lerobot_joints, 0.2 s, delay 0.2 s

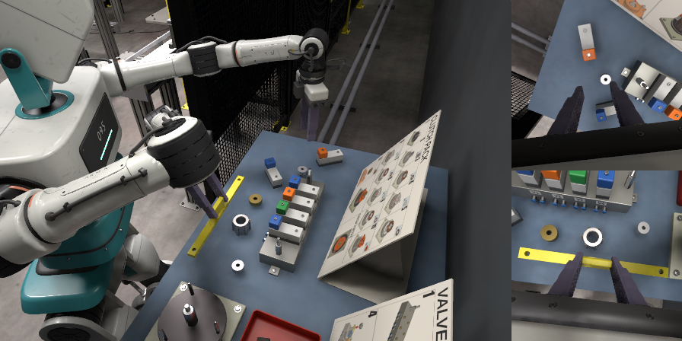R joints 109 -5 -107 113 86 -86 -36, 351 17 937, 37 -20 -91, -47 -88 0, 49. L joints 90 19 -72 44 -103 103 31, 626 221 998, 0 0 -100, 12 -99 0, 48. Torso joints 368. Base. Camera 422 -597 1606, 4 74 -67, 99 -9 -4
{"right_j1.pos": 109.4, "right_j2.pos": -5.0, "right_j3.pos": -106.6, "right_j4.pos": 112.7, "right_j5.pos": 86.4, "right_j6.pos": -86.1, "right_j7.pos": -35.8, "right_grip.pos": 39, "left_j1.pos": 89.7, "left_j2.pos": 18.8, "left_j3.pos": -71.6, "left_j4.pos": 44.5, "left_j5.pos": -103.5, "left_j6.pos": 102.5, "left_j7.pos": 31.0, "left_grip.pos": 37, "t1.pos": 367.6, "forward.pos": 0.0, "left.pos": 0.0, "turn_left.pos": 0.0}

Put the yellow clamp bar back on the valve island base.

{"right_j1.pos": 115.0, "right_j2.pos": 0.7, "right_j3.pos": -101.3, "right_j4.pos": 104.9, "right_j5.pos": 92.5, "right_j6.pos": -89.7, "right_j7.pos": -50.6, "right_grip.pos": 31, "left_j1.pos": 89.8, "left_j2.pos": 18.7, "left_j3.pos": -71.6, "left_j4.pos": 44.1, "left_j5.pos": -103.5, "left_j6.pos": 102.6, "left_j7.pos": 30.8, "left_grip.pos": 37, "t1.pos": 366.7, "forward.pos": -0.1, "left.pos": 0.0, "turn_left.pos": 0.0}
